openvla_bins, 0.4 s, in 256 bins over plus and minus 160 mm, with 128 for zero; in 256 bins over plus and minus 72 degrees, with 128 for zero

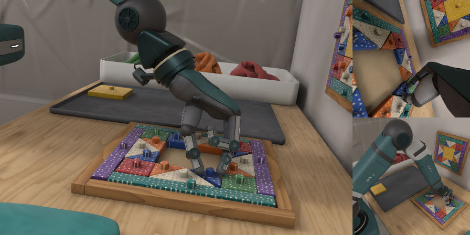R 52 69 521, -3 99 -16, 99 5 15, 10, tips 16 28 124, 16 61 126, 6 44 69. Base. Camera 1033, 9 -96 -28

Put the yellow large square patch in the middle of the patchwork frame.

131 100 119 128 128 128 22 128 130 129 127 130 128 128 128 130 128 128 128
